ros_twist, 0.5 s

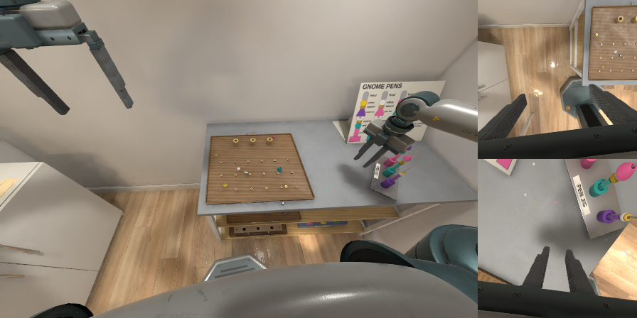R 432 -593 931, 0 0 -100, -96 -27 0, 33. L 504 249 1249, 0 0 -100, 0 -100 0, 128. Base. Camera 128 -15 1457, 61 -11 -79, -18 -98 0

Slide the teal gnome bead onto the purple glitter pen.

right_twist: {linear: {x: 0.054, y: 0.226, z: -0.041}, angular: {x: 0.00, y: 0.00, z: 0.34}}
right_gripper: {position: 0.033}
left_twist: {linear: {x: 0.001, y: 0.001, z: 0.000}, angular: {x: 0.00, y: 0.00, z: 0.00}}
left_gripper: {position: 0.128}
cmd_vel: {linear: {x: 0.000, y: 0.000}, angular: {z: 0.000}}
